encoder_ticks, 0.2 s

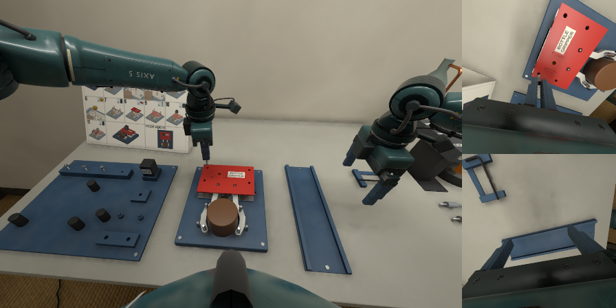R joints 94 69 -89 115 -87 93 -39, 401 -310 937, 0 0 -100, -100 9 0, 110. L joints 113 18 -119 85 -65 72 154, 497 72 933, 0 0 -100, -100 -10 0, 8. Torso joints 344. Base. Head 0 42. Camera 113 0 1278, 74 0 -67, 0 -100 0
3115,2835,1030,3357,1059,3108,1607,110,3332,2249,695,3021,1305,2867,3798,8,344,0,0,2048,2049,2526

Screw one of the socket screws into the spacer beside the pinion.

3115,2835,1030,3357,1059,3108,1607,110,3330,2250,694,3022,1302,2865,3797,0,344,0,0,2048,2047,2526
